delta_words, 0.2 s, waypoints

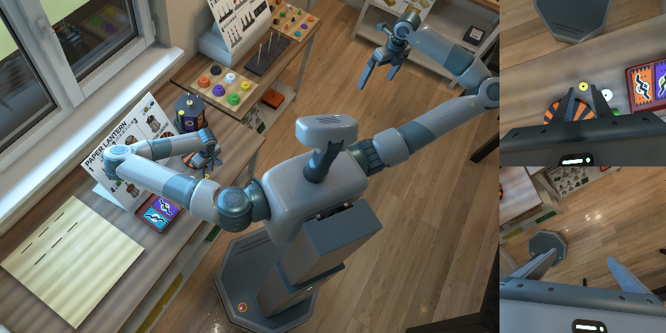R 583 1015 983, 0 100 0, 91 0 42, 128. L -60 1440 782, 0 100 0, -67 -1 -74, 40. Base. Camera 1490, 8 87 49, 100 -9 0

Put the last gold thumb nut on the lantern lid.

R right 0 tipaway 0 L right 1 down 18 near 2 tipaway 0 B500500500
